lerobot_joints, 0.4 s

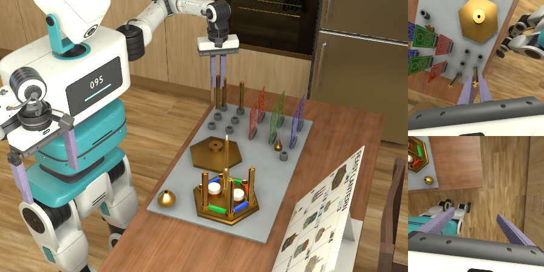R joints 119 71 -75 128 126 -115 66, 274 -291 1167, 0 0 -100, 0 -100 0, 128. L joints 92 111 -75 130 -80 103 -26, 238 453 1040, 0 0 -100, -72 -69 0, 15. Torso joints 402. Base. Camera 1096 -835 1997, -46 65 -61, 82 57 -1
{"right_j1.pos": 118.7, "right_j2.pos": 71.0, "right_j3.pos": -75.4, "right_j4.pos": 127.8, "right_j5.pos": 125.7, "right_j6.pos": -115.2, "right_j7.pos": 66.3, "right_grip.pos": 100, "left_j1.pos": 91.6, "left_j2.pos": 110.7, "left_j3.pos": -75.2, "left_j4.pos": 130.3, "left_j5.pos": -79.7, "left_j6.pos": 102.8, "left_j7.pos": -25.6, "left_grip.pos": 12, "t1.pos": 401.6, "forward.pos": 0.0, "left.pos": 0.0, "turn_left.pos": 0.0}

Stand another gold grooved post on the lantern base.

{"right_j1.pos": 118.6, "right_j2.pos": 71.0, "right_j3.pos": -75.4, "right_j4.pos": 127.8, "right_j5.pos": 125.6, "right_j6.pos": -115.2, "right_j7.pos": 66.2, "right_grip.pos": 100, "left_j1.pos": 91.5, "left_j2.pos": 102.6, "left_j3.pos": -69.8, "left_j4.pos": 132.4, "left_j5.pos": -75.4, "left_j6.pos": 106.1, "left_j7.pos": -11.4, "left_grip.pos": 0, "t1.pos": 401.7, "forward.pos": 0.2, "left.pos": 0.0, "turn_left.pos": 0.0}
